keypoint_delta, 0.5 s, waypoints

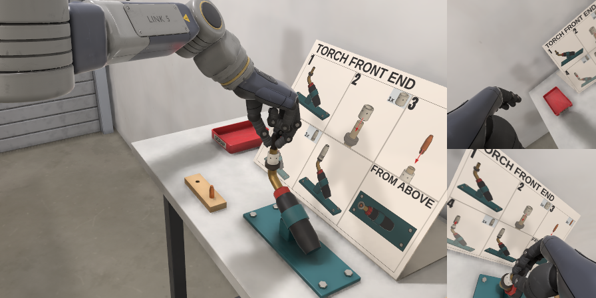R 85 353 674, 8 100 1, 98 -8 18, 0, tips 16 40 124, 23 52 125, 6 56 125, -10 43 56, -22 42 50. L -139 164 963, 0 100 0, -89 0 -45, 96, tips 15 12 123, 21 -106 124, 4 -106 125, -13 -107 122, -28 -104 102. Base. Camera 524, 0 48 87, 100 0 0

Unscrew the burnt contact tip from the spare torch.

R503499495500500502494500515t497513495i499496499m500495497r500501500l501499501 L501500500 B500500500
